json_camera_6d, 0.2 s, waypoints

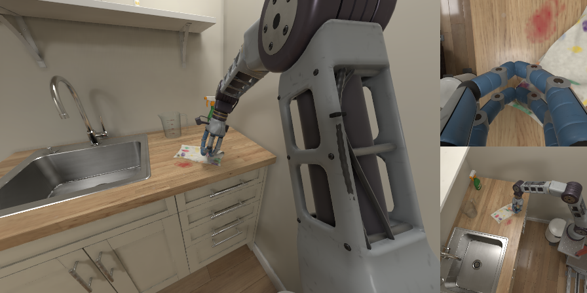R -52 25 624, -32 90 31, -40 -42 81, 0, tips 18 -3 147, 18 6 148, -18 8 148, -18 -3 148. Base. Head -14 28. Camera 1294, 0 -88 -47
{"arm": {"position": [-0.052, 0.025, 0.624], "rotation": [-0.861, -0.133, -0.490, -0.397, -0.424, 0.814], "gripper": 0.000, "thumb": [0.018, -0.003, 0.147], "index": [0.018, 0.006, 0.148], "middle": [-0.018, 0.008, 0.148], "ring": [-0.018, -0.003, 0.148]}, "base": [0.000, 0.000, 0.000], "head": [-0.249, 0.486]}

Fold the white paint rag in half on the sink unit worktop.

{"arm": {"position": [-0.044, 0.038, 0.630], "rotation": [-0.862, -0.132, -0.489, -0.397, -0.424, 0.814], "gripper": 0.001, "thumb": [0.018, 0.026, 0.127], "index": [0.018, -0.037, 0.116], "middle": [-0.018, -0.033, 0.118], "ring": [-0.018, 0.037, 0.117]}, "base": [0.000, 0.001, 0.000], "head": [-0.251, 0.487]}
